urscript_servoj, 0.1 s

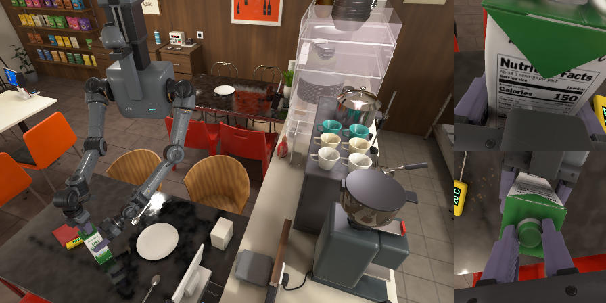R joints 51 -10 -10 47 13 -99 17, 670 -106 238, 0 0 -100, 25 97 0, 29. L joints 36 -4 -55 39 3 7 30, 676 -112 129, 75 -61 -26, -63 -78 1, 72. Torso joints 514. Base. Camera 1261 613 1212, -77 -10 -63, -10 99 -3
servoj([0.8906, -0.1778, -0.1816, 0.8231, 0.2211, -1.7329, 0.2895]) # right
rq_move(178) # right
servoj([0.6313, -0.0638, -0.9631, 0.6839, 0.0500, 0.1276, 0.5189]) # left
rq_move(60) # left
set_torso([0.514])
set_base([0.000, 0.000, 0.0000])

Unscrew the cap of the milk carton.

servoj([0.8888, -0.1771, -0.1822, 0.8263, 0.2214, -1.7342, 0.2893]) # right
rq_move(255) # right
servoj([0.6311, -0.0637, -0.9636, 0.6844, 0.0506, 0.1274, 0.5181]) # left
rq_move(75) # left
set_base([0.000, 0.000, 0.0001])
